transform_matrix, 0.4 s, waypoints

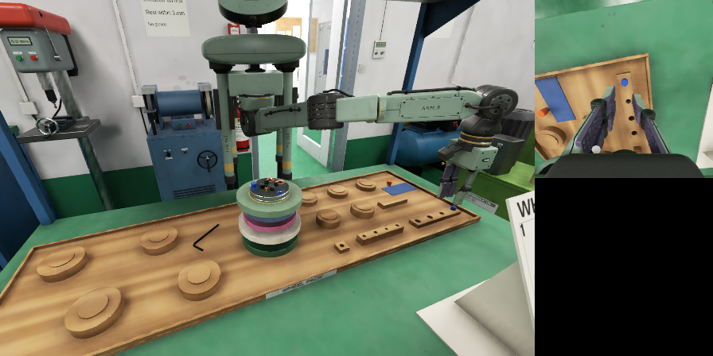R 645 515 71, -1 -1 -100, 99 12 -1, 27. Base. Camera 1175 -23 418, -89 6 -45, 7 100 -1
matrix: -0.118 0.993 -0.006 0.645 0.993 0.118 -0.008 0.515 -0.007 -0.007 -1.000 0.071; gripper: 0.027
base: 0.000 0.000 0.000

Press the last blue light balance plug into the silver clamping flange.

matrix: -0.118 0.993 0.002 0.644 0.993 0.118 0.001 0.535 0.001 0.002 -1.000 0.064
